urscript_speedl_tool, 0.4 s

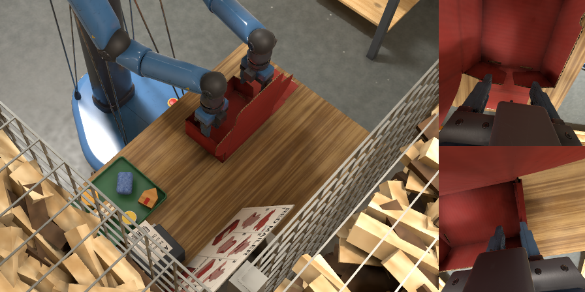R 36 1633 965, -1 100 -1, -67 -2 -74, 30. L 173 1635 1120, 0 100 0, -74 0 67, 70. Base. Camera 2503, 3 87 48, 100 -4 0

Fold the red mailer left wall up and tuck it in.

speedl(in_tool([0.004, -0.064, 0.025, -0.01, 0.00, 0.00]), a=5) # right
rq_move(255) # right
speedl(in_tool([-0.178, -0.005, -0.021, 0.02, -0.02, -1.14]), a=5) # left
rq_move(53) # left
set_base([0.001, 0.000, 0.000])
